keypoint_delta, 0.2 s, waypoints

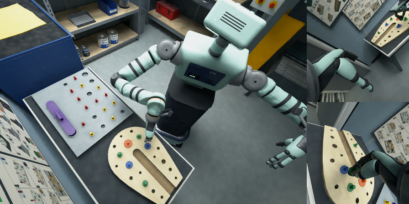R 68 684 227, 0 100 1, -25 1 -97, 3, tips 12 31 105, 18 49 106, 3 46 105. L 512 471 113, 0 100 0, 71 0 70, 81, tips 13 10 103, 18 -89 104, 3 -90 105. Base. Camera 794, 11 84 54, 99 -13 0

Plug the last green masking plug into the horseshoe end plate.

R533500463499499493503499501t502510497i499493498m500498499 L500500500 B500500500
